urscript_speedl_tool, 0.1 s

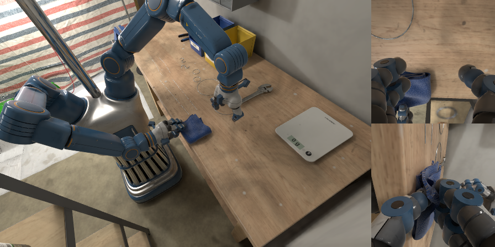R -117 605 437, 83 21 52, 18 -98 11, 0, tips 0 -12 117, 16 11 120, -15 9 120. L 82 528 442, 0 100 0, 56 0 -83, 63, tips 0 43 116, 15 -42 117, -15 -42 117. Camera 642, -12 80 59, 99 14 0

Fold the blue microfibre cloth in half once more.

speedl(in_tool([0.000, 0.000, 0.000, 0.00, 0.00, 0.00]), a=5) # right
rq_move(255) # right
set_thumb([0.000, 0.040, -0.032]) # right
set_index([0.000, -0.039, -0.021]) # right
set_middle([0.000, -0.037, -0.023]) # right
speedl(in_tool([0.000, 0.000, 0.000, 0.00, 0.00, 0.00]), a=5) # left
rq_move(115) # left
set_thumb([0.000, 0.000, 0.000]) # left
set_index([0.000, 0.000, 0.000]) # left
set_middle([0.000, 0.000, 0.000]) # left
